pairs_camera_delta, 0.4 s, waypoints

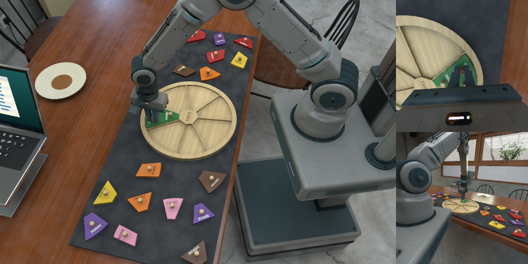R -153 -47 1116, 1 57 82, -96 -22 16, 11. Base. Camera 1661, -1 -57 -82

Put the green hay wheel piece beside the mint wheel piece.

position x=+1 y=+0 z=+0 rotation rx=-0.1 ry=+0.0 rz=+0.1 grip=+13 | base forward=+0 left=+0 turn_left=+0.0
